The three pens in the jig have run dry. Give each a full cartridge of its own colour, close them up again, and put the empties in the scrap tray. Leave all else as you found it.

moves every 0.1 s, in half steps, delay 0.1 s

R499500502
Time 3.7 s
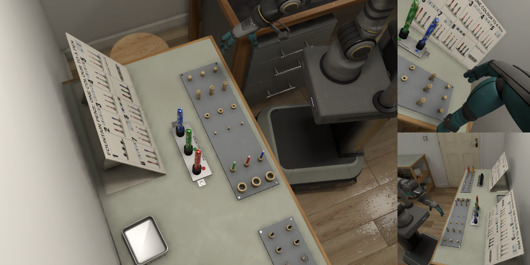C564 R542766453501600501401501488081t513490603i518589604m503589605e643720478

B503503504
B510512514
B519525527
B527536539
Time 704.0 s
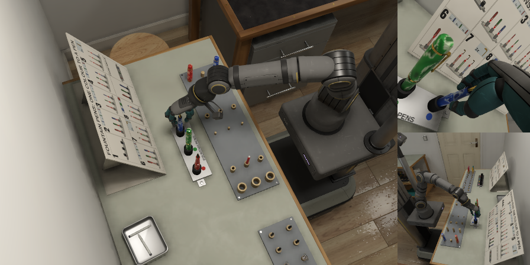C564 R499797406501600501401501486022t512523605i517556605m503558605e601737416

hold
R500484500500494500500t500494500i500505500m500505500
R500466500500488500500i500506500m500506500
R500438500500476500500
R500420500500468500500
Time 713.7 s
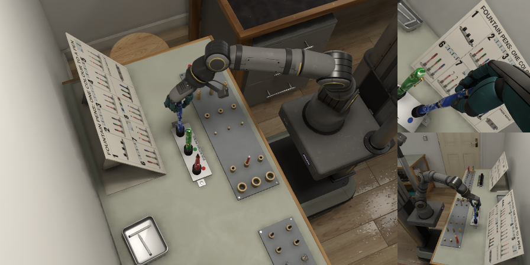C564 R498775405499600505408501462010t512527604i518549605m503552605e599738416

Rt502510498
hold
hold
hold
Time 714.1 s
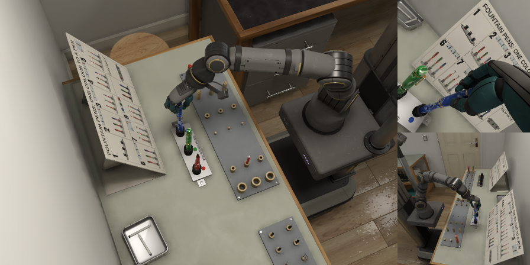C564 R498776406499600504408501462010t513527604i518550605m503551605e599738416

hold
R500500500
R502502501
R502506501
R502508501
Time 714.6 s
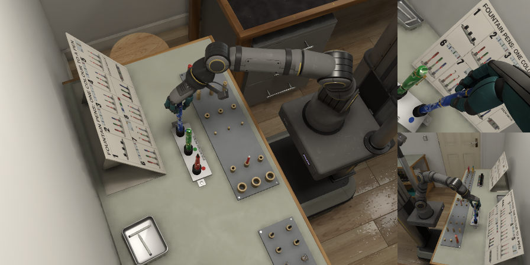C564 R498777405499600504408501462010t514528605i518550605m503551605e599738416

R500512500
R498512499
R498514499
R498514499
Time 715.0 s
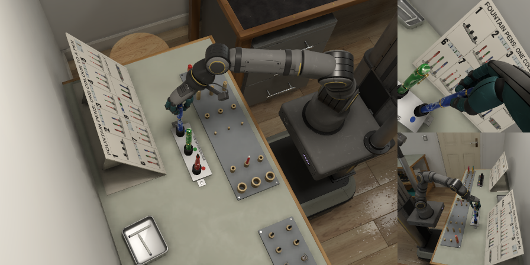C564 R498778405499600504408501462010t514528605i518550605m503551605e600738416

R498514499
R500514500
R499516502
R499516502
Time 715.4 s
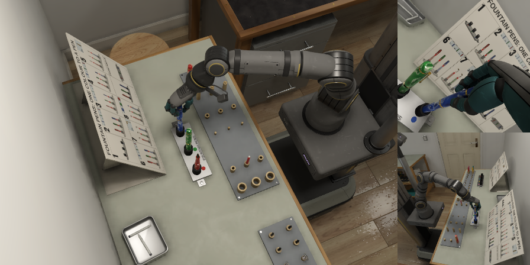C564 R498781405499600504408501462010t514528605i518550605m503551605e600738416

R498516501
R498514501
R499514502
R499514502t500510497
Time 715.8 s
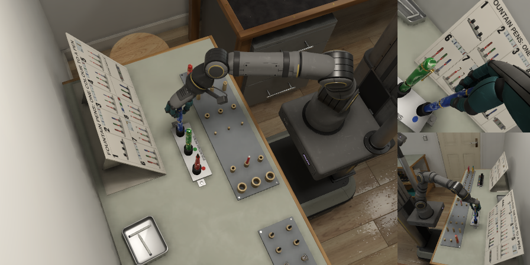C564 R498783405499600505408501462010t514528605i518550605m503551605e600738416

R500514500
R500514500
R498514499
R498514499
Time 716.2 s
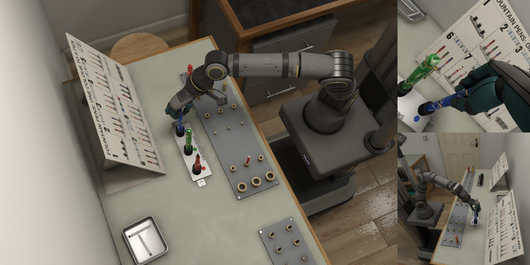C564 R498786405499600504408501462010t514528605i518550605m503552605e600738416

R498516501
R498516501
R498516501
R498516499
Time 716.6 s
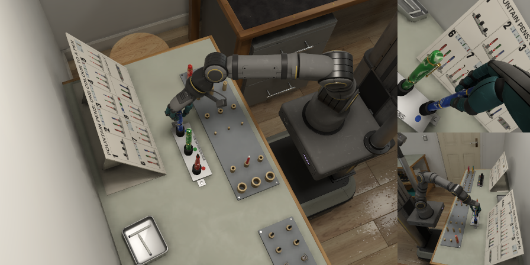C564 R498788405499600505408501462010t514528605i518549605m503551605e599738416

hold
Rt499511496m500494498
R498500501t499513495i499494498m500494497
Rt500514495
Rm501494497
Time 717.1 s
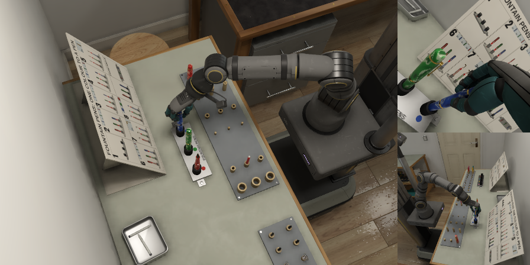C564 R498789405499600504408501462010t513528604i518549604m503551605e599738415

R498500501t500514495
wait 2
Rt500510497i499496499m500496498
Rt500503500i500499500m500499500
Rt500499500i500501500m500501500
Rt500499500i500501500m500501500
Rt500499500i500502500m500502500
Rt500498500i500503500m500503500
Rt500494500i500507500m500506500
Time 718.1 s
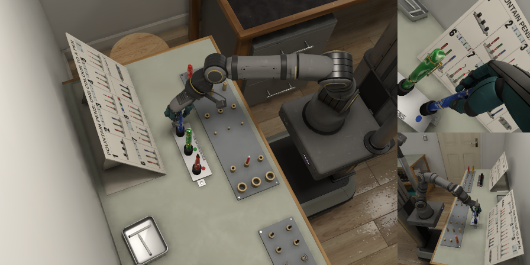C564 R498789405499600505408501462015t514525605i518551605m503553605e599738415

Rt499487499i500513500m500511500
Rt499488499m500510500
Rt499493499
Rt500498500i500503500
